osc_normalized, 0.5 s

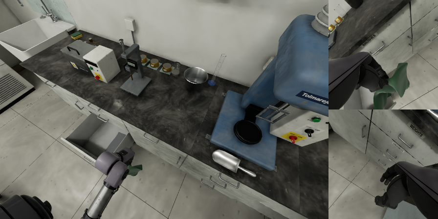R 131 -270 757, -43 1 -90, 90 0 -43, 41, tips 15 19 124, 23 75 125, 5 75 125, -11 40 66, -27 38 59. L 243 275 793, -27 2 -96, -96 1 27, 0, tips 14 -39 124, 21 -50 126, 5 -48 125, -12 -43 55, -28 -40 51. Base. Head 29 57. Camera 221 33 1570, 47 26 -84, 48 -88 0

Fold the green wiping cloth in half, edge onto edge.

[0.000, 0.000, 0.000, 0.000, 0.000, 0.000, 0.13, 0.000, 0.000, 0.000, 0.000, 0.000, 0.000, 0.000, 0.000, 0.000, 0.000, 0.000, 0.000, 0.000, 0.000, 0.000, 0.000, 0.000, 0.000, 0.000, 0.000, 0.000, 1.00, 0.000, 0.000, 0.000, 0.000, 0.000, 0.000, 0.000, 0.000, 0.000, 0.000, 0.000, 0.000, 0.000, 0.000, 0.000, 0.006, 0.771, 0.000, 0.000, 0.000]
